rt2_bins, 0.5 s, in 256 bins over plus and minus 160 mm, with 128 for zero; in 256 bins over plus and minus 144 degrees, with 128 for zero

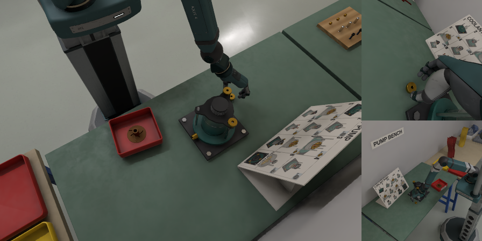R 483 409 48, 0 0 -100, 73 68 0, 41, tips 15 19 124, 24 75 125, 6 75 125. Base. Camera 841 -34 837, -39 22 -89, 48 88 0

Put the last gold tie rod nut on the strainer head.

0 126 128 105 128 128 128 145 128 128 128 128 128 128 128 128 128 128 128 128
